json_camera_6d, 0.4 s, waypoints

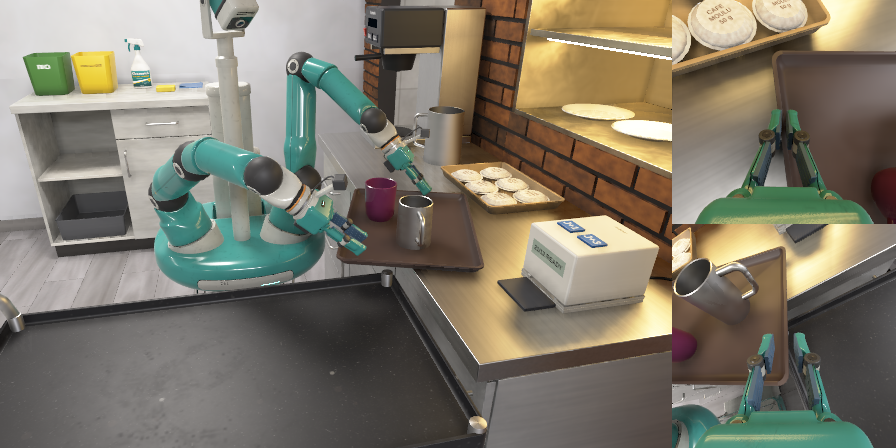R 44 35 1010, 77 54 33, -12 64 -76, 26. L 246 -99 1373, 62 78 4, -29 28 -91, 5. Camera 535, 0 -90 -43
{"right": {"position": [0.044, 0.035, 1.010], "rotation": [0.621, -0.551, -0.558, -0.118, 0.637, -0.761], "gripper": 0.026}, "left": {"position": [0.246, -0.099, 1.373], "rotation": [0.730, -0.553, -0.403, -0.291, 0.282, -0.914], "gripper": 0.005}}

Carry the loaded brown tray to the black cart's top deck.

{"right": {"position": [0.054, 0.051, 1.023], "rotation": [0.621, -0.551, -0.557, -0.118, 0.637, -0.762], "gripper": 0.026}, "left": {"position": [0.244, -0.097, 1.374], "rotation": [0.732, -0.564, -0.381, -0.251, 0.297, -0.921], "gripper": 0.000}}
